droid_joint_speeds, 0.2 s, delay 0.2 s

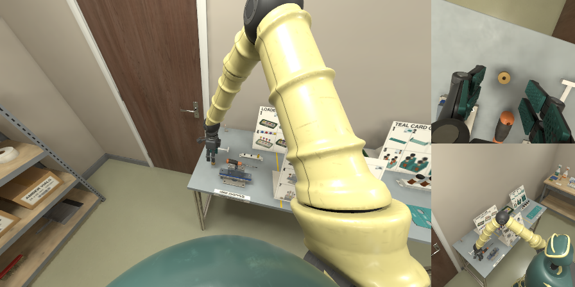R joints 129 2 10 106 -22 -25 -37, 717 -147 91, 0 0 -100, 89 -46 0, 62. Torso joints 775. Camera 132 -21 749, 71 -18 -68, -24 -97 0

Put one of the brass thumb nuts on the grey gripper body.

[-0.03, -0.01, 0.00, -0.03, 0.00, 0.01, 0.01, 0.45, 0.000]
